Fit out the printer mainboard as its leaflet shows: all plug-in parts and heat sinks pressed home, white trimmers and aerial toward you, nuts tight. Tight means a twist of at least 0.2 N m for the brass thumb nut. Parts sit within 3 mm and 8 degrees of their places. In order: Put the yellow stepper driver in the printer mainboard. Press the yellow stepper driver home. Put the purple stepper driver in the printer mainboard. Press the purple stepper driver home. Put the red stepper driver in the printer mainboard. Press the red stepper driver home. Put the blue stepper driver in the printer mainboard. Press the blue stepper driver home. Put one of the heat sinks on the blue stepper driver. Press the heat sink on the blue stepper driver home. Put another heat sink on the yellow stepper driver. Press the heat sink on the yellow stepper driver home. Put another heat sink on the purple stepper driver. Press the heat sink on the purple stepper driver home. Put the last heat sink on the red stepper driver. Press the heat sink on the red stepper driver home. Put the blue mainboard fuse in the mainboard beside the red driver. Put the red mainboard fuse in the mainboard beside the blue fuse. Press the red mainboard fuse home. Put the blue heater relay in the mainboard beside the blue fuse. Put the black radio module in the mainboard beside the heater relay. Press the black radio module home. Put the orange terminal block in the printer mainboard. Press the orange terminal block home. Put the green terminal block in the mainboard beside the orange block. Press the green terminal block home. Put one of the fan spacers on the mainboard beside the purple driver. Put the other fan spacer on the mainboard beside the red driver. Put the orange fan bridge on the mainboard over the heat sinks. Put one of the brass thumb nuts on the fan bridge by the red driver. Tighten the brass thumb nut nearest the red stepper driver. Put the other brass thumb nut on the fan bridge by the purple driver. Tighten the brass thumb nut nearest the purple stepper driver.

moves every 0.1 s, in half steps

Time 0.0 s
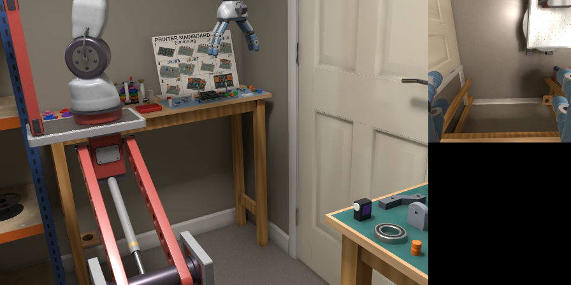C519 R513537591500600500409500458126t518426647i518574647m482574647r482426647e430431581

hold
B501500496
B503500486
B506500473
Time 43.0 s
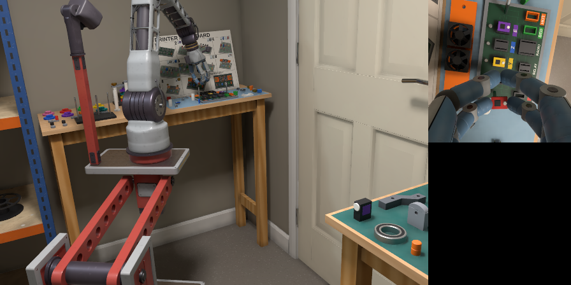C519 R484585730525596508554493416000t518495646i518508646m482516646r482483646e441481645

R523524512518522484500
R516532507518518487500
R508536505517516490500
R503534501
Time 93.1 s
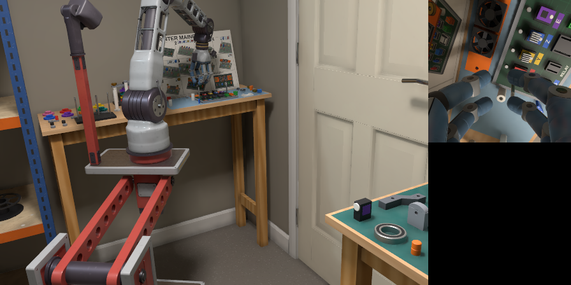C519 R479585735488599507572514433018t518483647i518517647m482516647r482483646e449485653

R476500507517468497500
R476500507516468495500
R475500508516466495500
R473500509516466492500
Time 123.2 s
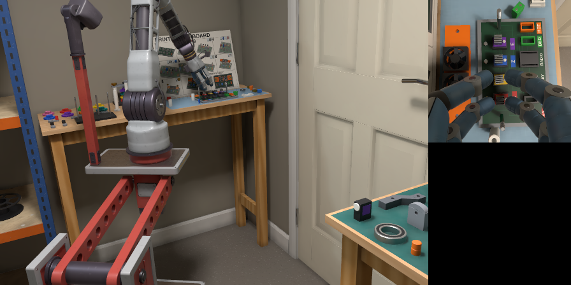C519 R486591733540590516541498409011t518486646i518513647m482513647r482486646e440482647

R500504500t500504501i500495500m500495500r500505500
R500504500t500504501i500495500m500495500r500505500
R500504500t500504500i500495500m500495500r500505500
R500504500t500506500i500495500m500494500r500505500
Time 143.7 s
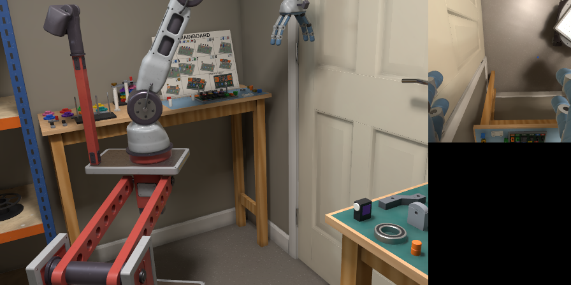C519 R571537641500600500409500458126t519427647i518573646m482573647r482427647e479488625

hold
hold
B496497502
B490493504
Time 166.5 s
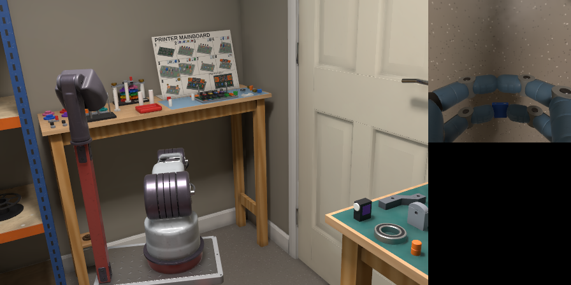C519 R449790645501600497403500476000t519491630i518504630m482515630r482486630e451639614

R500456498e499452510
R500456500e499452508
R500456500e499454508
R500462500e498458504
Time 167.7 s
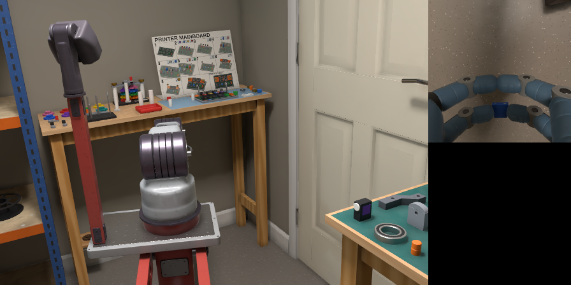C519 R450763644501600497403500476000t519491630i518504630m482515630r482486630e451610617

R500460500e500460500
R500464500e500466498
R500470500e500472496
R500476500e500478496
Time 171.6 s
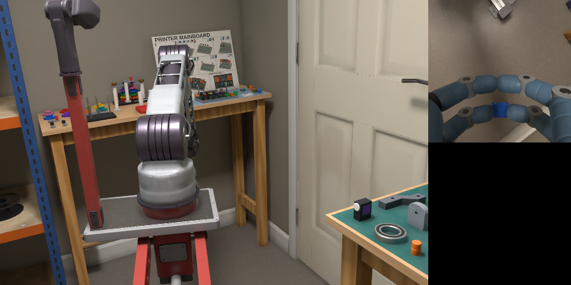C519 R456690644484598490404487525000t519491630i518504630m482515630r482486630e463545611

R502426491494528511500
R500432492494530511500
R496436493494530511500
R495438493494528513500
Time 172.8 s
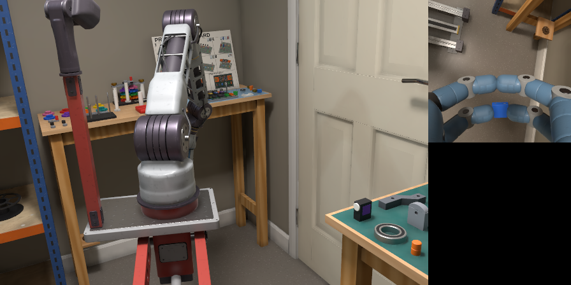C519 R451651643453588501446470579000t519491630i518504630m482515630r482486630e472516594

R494450509497526517500i500498499
R494450511497526517500
R492452512497526517500
R494452513498526519500
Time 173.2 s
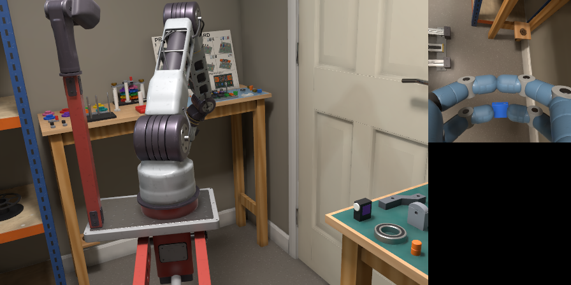C519 R450640646443582510467466588000t519491630i518504630m482515630r482486630e475511589

R495452517498526519500
R496452519498526519500
R498452519498526519500
R500450520498526521500
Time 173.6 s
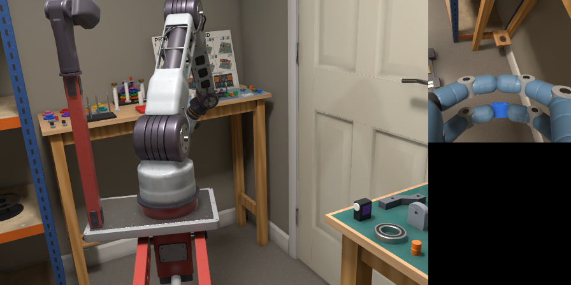C519 R449629650435573520490465593000t519491630i518504630m482515630r482486630e476507584

R500452522498524521500t500502500i500497499
R499454525500524520500
R501452526500524520500
R503452526500524520500t500501499i500498498
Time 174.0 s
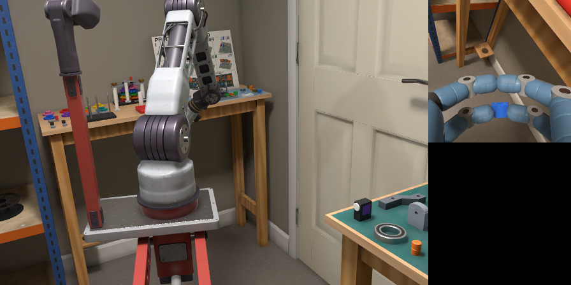C519 R449619656430563532512466593000t519491631i518504630m482515630r482486630e478504581

R505452527500524522500
R508452529500524522500
R508452531500522522500i500498499
R511452533502522522500
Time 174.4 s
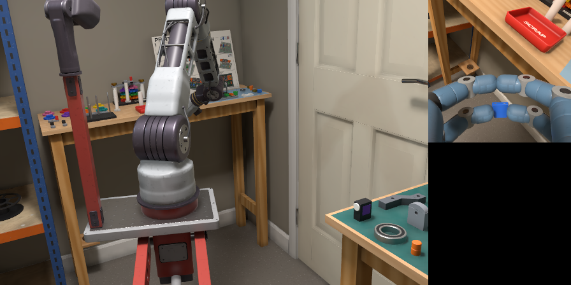C519 R450608663427552545533470589000t519491630i518504630m482515630r482486630e479502578

R512452532503522524500
R515452534503522524500
R515454536505522524500
R516456538505522524500t500502499i500497499
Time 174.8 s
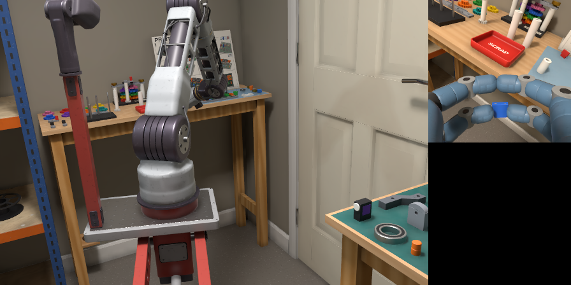C519 R453597671428538558553476582000t519491630i518504630m482515630r482486630e480501577

R518458537505520524500
R520460539505520526500
R523462542505520526500
R523466544505520526500t500501499
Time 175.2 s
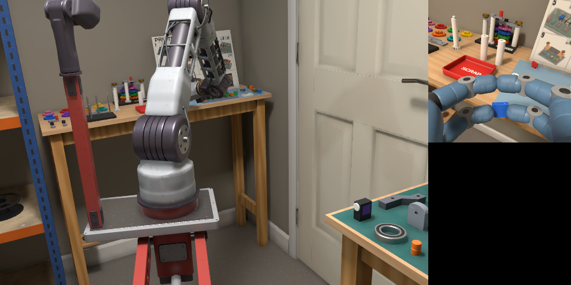C519 R458588680432523569568485572000t519491630i518504630m482515630r482486630e481502578

R523470546507520525500i500498498
R521480555507520525500
R518494562507518525500
R507518566506516521500i500498499
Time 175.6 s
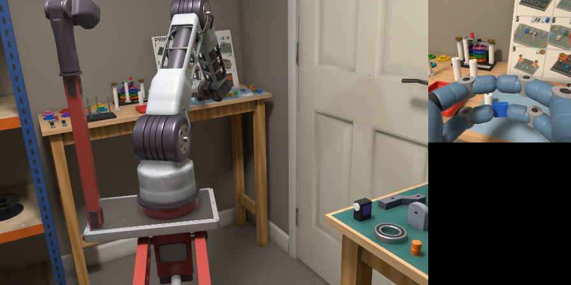C519 R462585693439508579579496561000t519491630i518504630m482515630r482486630e482507583

R492540565503514518500
R484548552502510510500
R484540532
R489522514
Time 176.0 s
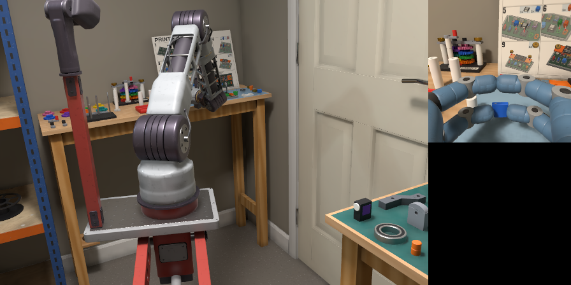C519 R459593703443503582582500557000t519491630i518504630m482515630r482486630e480517593

R495510505
hold
R500500500500500502500
hold
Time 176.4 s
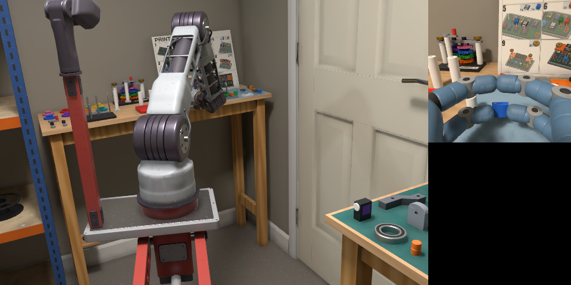C519 R459594703443502582582500557000t519491630i518504630m482515630r482486630e480518594

R500500500500500500500t500502500i500497499
R500500500
hold
Rt500501499i500498499
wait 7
Rt500502499i500497498
hold
hold
hold
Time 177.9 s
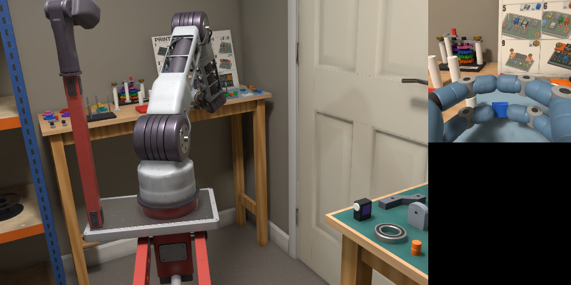C519 R459594703443503582582500557000t519491630i518504630m482515630r482486630e480518594

R500512500498500498500t500501499i500498499
R500522500
R500522502498500498500
R500516502
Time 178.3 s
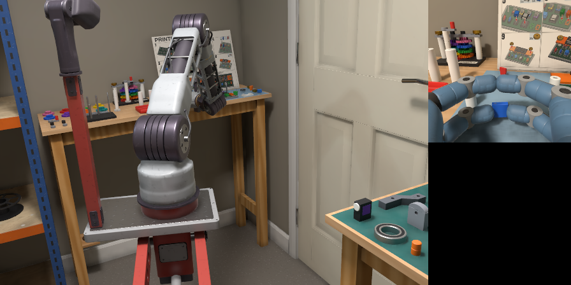C519 R459597703443504582582500557000t519491630i518504630m482515630r482486630e480520595

R500510500
R500506500
R500504500
hold
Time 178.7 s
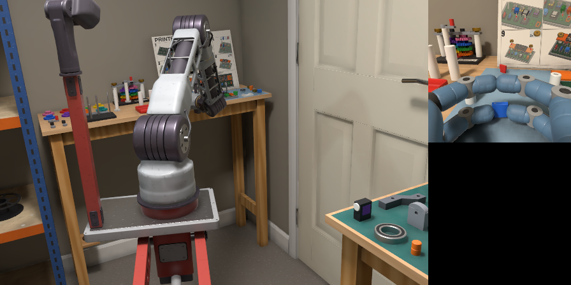C519 R459599703443505582582500557000t519491630i518504630m482515630r482486630e480521596

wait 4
R500502500
hold
R500502500
hold
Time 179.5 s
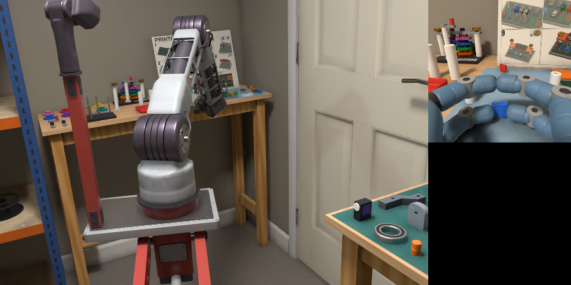C519 R459599703443505582582500557000t519491630i518504630m482515630r482486630e481521596

hold
Rt500502499
hold
R500502500
R500504500
hold
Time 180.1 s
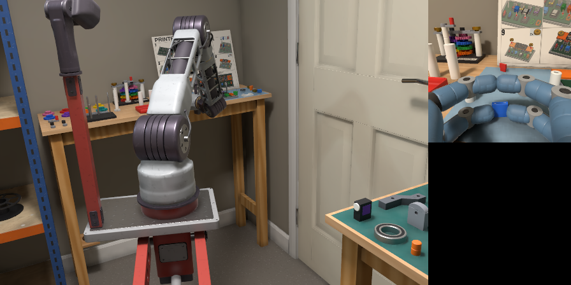C519 R459600703443505582582500557000t519491630i518504630m482515630r482486630e481521596

hold
hold
hold
R500502500t500501499
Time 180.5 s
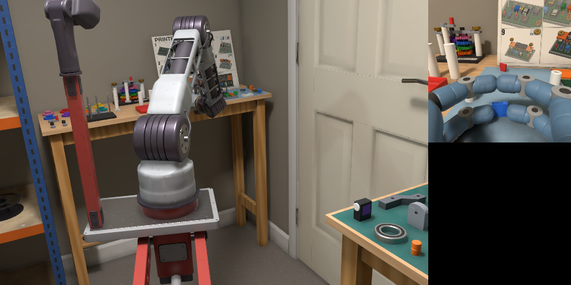C519 R459600703443505582582500557000t519491630i518504630m482515630r482486630e481521596

hold
R500502500
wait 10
Rt500502499
hold
hold
Rt500499500i500502500m500500499r500499500
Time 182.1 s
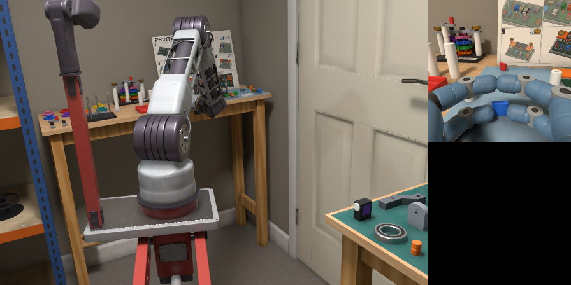C519 R459600703443505582582500557000t519491630i518504630m482515630r482485630e481522596

Rt500491501i500512501m500505501r500495501
Rt500486501i500518501m500508501r500492501
Rt500488501i500516500r500492501
Rr500495500
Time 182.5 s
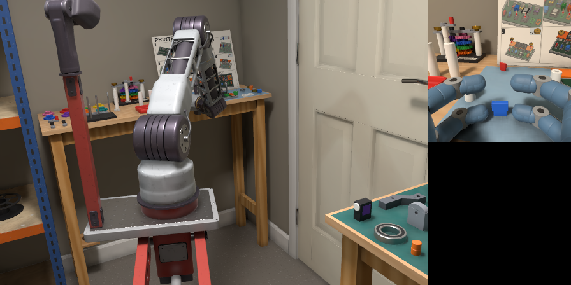C519 R459600703443505582582500557027t519478631i518521631m482522631r482478631e481522596

Rm500502500
hold
Rt500500499
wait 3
R500484500
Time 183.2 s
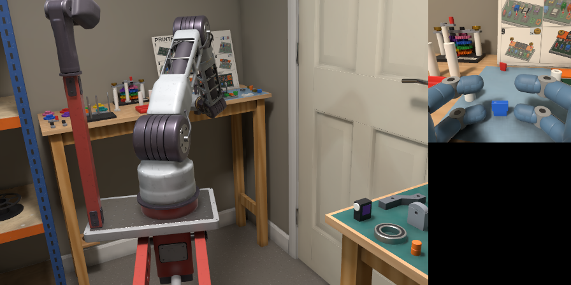C519 R459600703443505582582500557031t519477630i518523630m482523631r482477631e481522596

R498466498
R488444492498496500500
R473432485496488501500
R449436471492478502500
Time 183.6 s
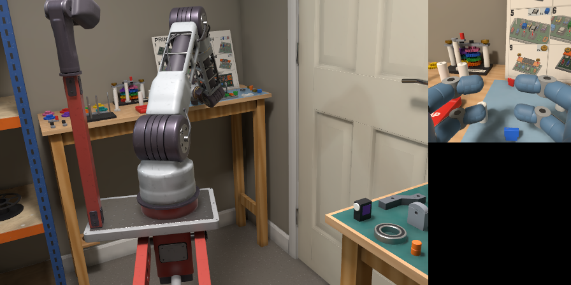C519 R455587701438506579579502562031t519477630i518523630m482523631r482477631e479515591

R430454457488470500500
R424464446485466499500
R427470439485466499500
R432472434483466497500
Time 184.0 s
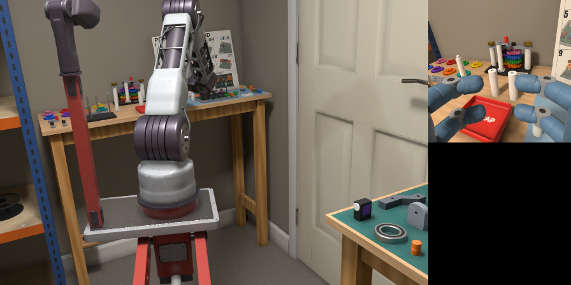C519 R438580688422514561562509578031t519477630i518523630m482523631r482477631e475506584

R436476433480466494500
R443478430480468492500
R449482427478470490500
R457486425477472486500
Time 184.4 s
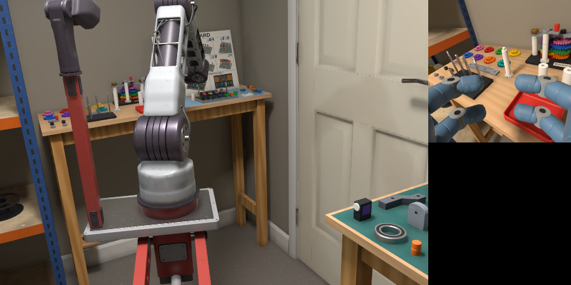C519 R426576672412527539544518588031t519477630i518523630m482523631r482477631e470499577

R462490424476472484500
R471490424476474482500
R477492423478476480500
R485494423478478480500
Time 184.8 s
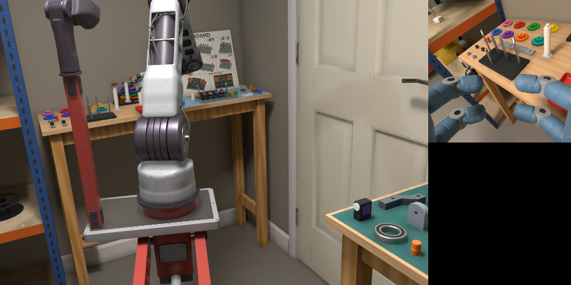C519 R420575654412544517531528591031t519477630i518523630m482523631r482477631e467493568

R491498424477480478500
R498498427477482474500
R502496428478484472500
R511498431480486469500
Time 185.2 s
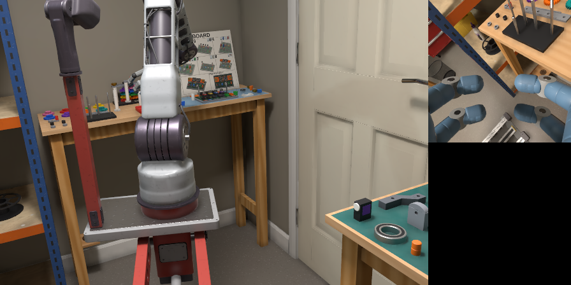C519 R421574638421561498527537589031t519477630i518523630m482523631r482477631e464488559

R517498433482490469500
R522498436482492469500
R527496440483492467500
R532496445485494464500
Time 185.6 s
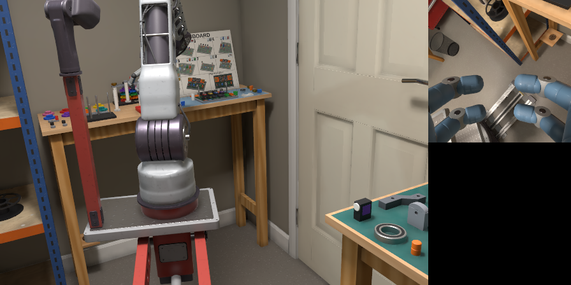C519 R427574624438577485531541586031t519477630i518523630m482523631r482477631e462484550

R537494448487496464500
R539492451489500464500
R542490455491500463500
R545488459493502463500
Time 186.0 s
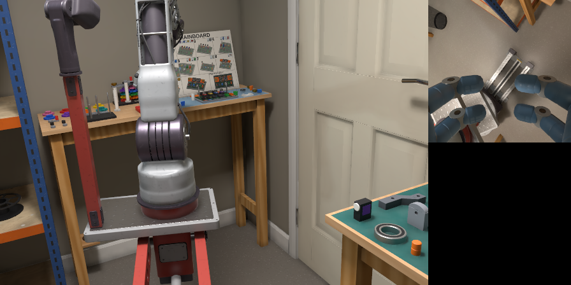C519 R436573614461590479542537583031t519477630i518523630m482523631r482477631e460480540

R548486462495504462500
R550482466497504462500
R551480468499506464500
R551476471501506463500
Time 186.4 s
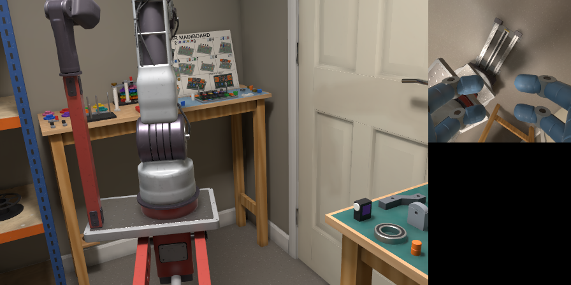C519 R448569606486597479555525580031t519477630i518523630m482523631r482477631e459478531

R554474473503508463500
R553472477505508464500
R553470479505510464500
R549468482508510466500
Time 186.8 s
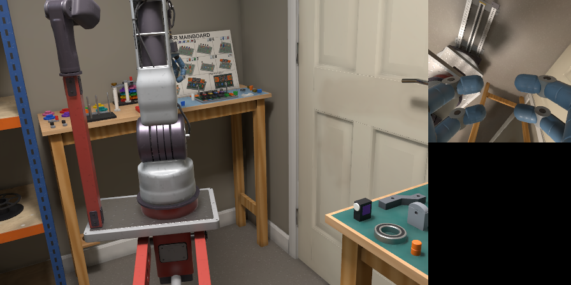C519 R461563601511598483564506576031t519477630i518523630m482523631r482477631e459477522

R546468485508508468500
R535474489507506476500
R523484493505504485500
R512492498502502491500
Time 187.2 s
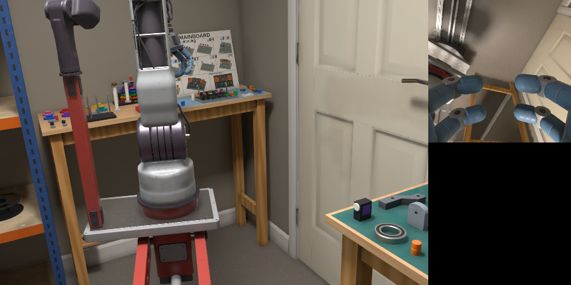C519 R468558600525596487567492574031t519477630i518523630m482523631r482477631e460477515

hold
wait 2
Rt500498502i500502502m500502502r500498502
Rt500488511i500513511m500513511r500487511
Rt500469517i500531517m500531517r500469517
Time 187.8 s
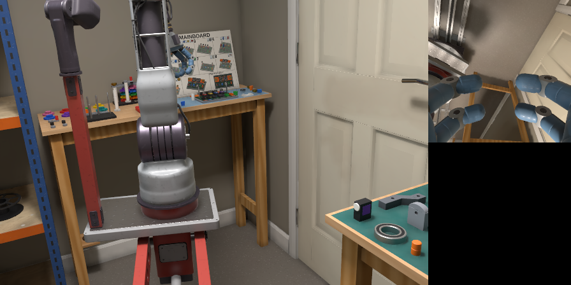C519 R468558600526596487567491574039t519473634i518527634m482527635r482473635e460477516

Rt500459513i500538513m500538513r500462513
Rt500464504i500532505m500532505r500468505
Ri500522499m500522499r500478499
hold
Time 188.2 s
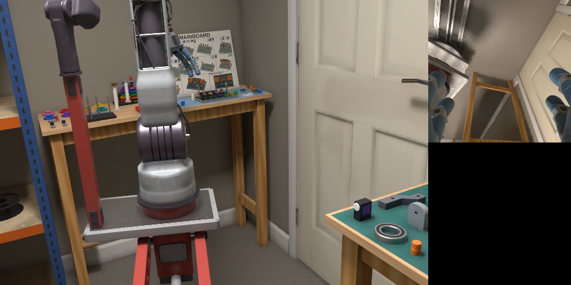C519 R468558600526596487567491574125t519428647i518569647m482569647r482431647e460477516

Ri500505499m500505499r500495499
hold
hold
B502501499
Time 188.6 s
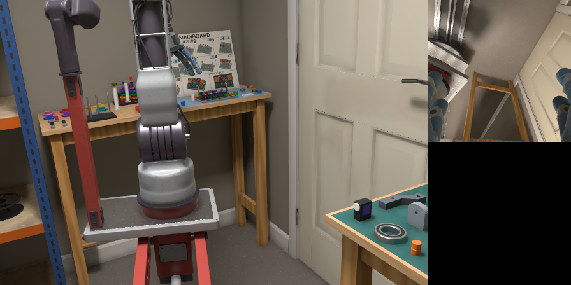C519 R468558600526596487567491574126t519426646i518574646m482574646r482426646e460477516

B508503497
R500500500 B517505495
B525509492
B532513489
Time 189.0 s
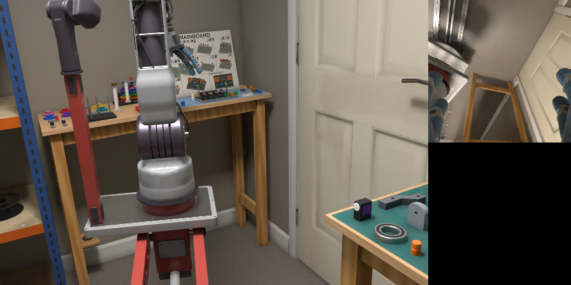C519 R468558606526596487568491573126t519426646i518574646m482574646r482426646e458477522

B540515486
B547517484
B552521482
B556524481
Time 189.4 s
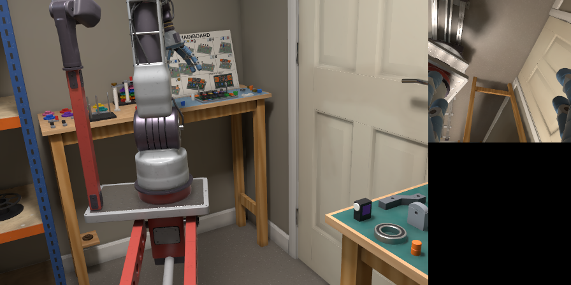C519 R467558624525596486572491569126t519426646i518574646m482574646r482426646e453477541

B559525479
B561527478
B562530478
B563531478
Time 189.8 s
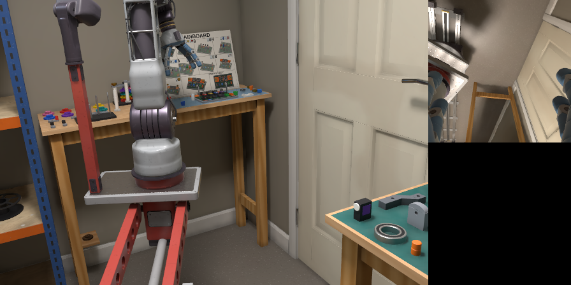C519 R465558650524596484576491565126t519426646i518574646m482574646r482426646e446477567

B562531478
B559532478
B556531479
B552529480
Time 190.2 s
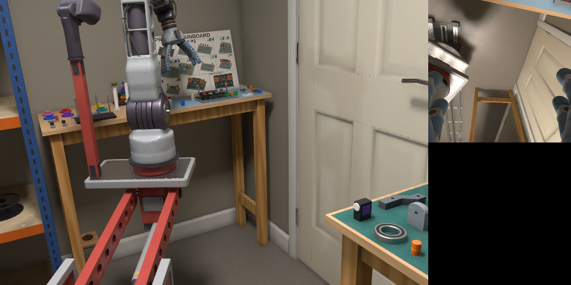C519 R464558675523596483580491559126t519426646i518574646m482574646r482426646e440477594

B547528482
B541526485
B535522487
B528518489
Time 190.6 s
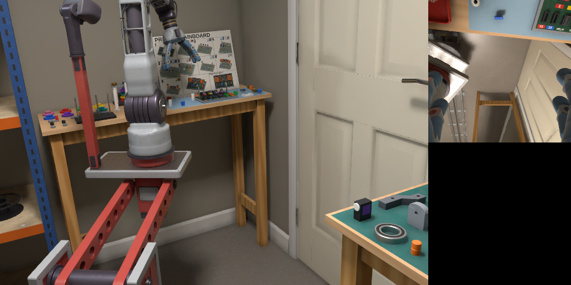C519 R463558692522596482583491555126t519426646i518574646m482574646r482426646e435477613

B520514492
B513509495
B506504497
hold
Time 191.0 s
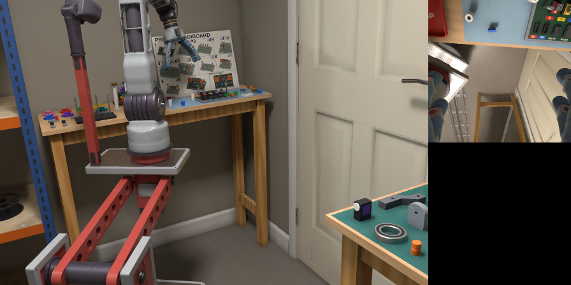C519 R462558699522596481584492554126t519426646i518574646m482574646r482426646e433477619

hold
hold
hold
hold
E496513
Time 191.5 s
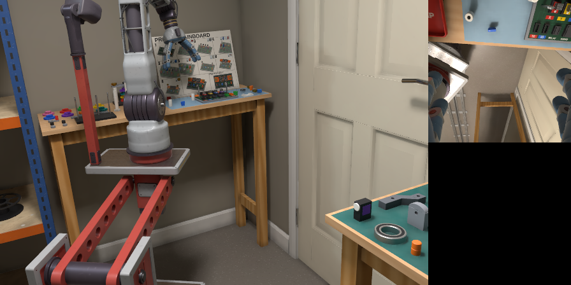C519 R462558698522596481584491554126t519426646i518574646m482574646r482426646e433477619

E487537
E480558
E478562
E484545
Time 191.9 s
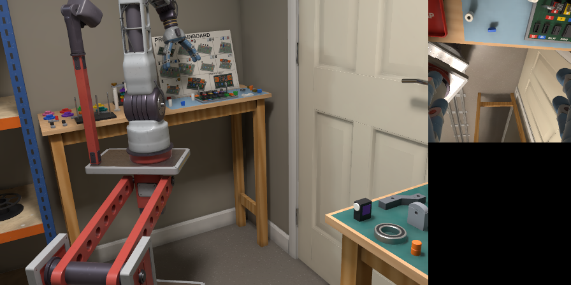C519 R462558698522596481584491554126t519426646i518574646m482574646r482426646e433477619

hold
hold
hold
hold
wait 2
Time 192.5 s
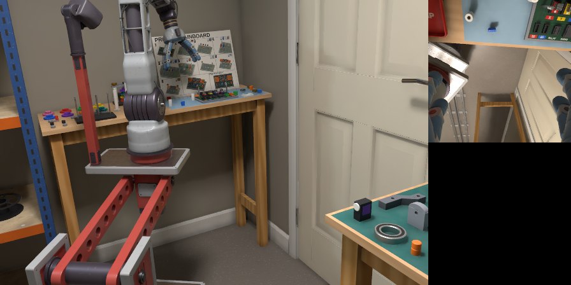C519 R462558698522596481584491554126t519426646i518574646m482574646r482426646e433477619

R500510500t500503500i500498500m500498500r500502500
R500518500t500506500i500494500m500494500r500506500
R498522501t500509500i500491500m500492500r500509500
R498520501t500510500i500490500m500490500r500510500
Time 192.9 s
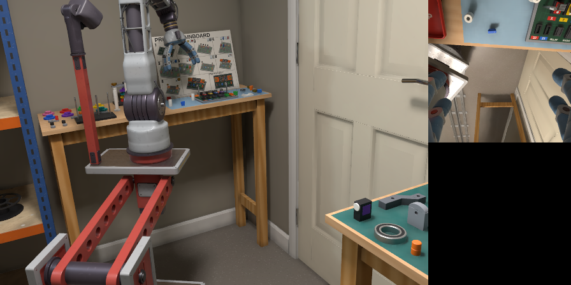C519 R462561698522596481584491554119t519433646i518567647m482568647r482432647e433477620

R500522500t500509500i500490500m500490500r500510500
R500522500t500507500i500490500m500490500r500510500
R500522500t500505500i500489500m500490500r500510500
R498522501t500505500i500489500m500489500r500511500
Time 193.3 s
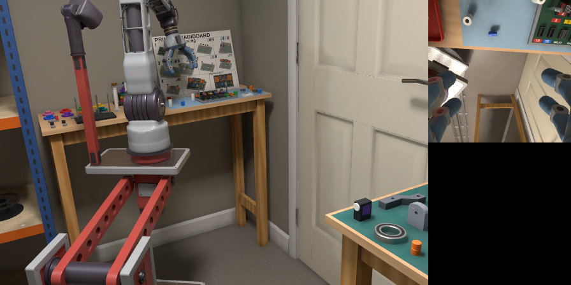C519 R462566698522596481584491554095t519443647i518554647m482556647r482445647e433477621

R498522501t500506500i500489500m500489500r500511500
R500520500t500507500i500489500m500489500r500511500
R500520500t500508500i500489500m500489500r500511500
R500522500t500508500i500488500m500488500r500512500
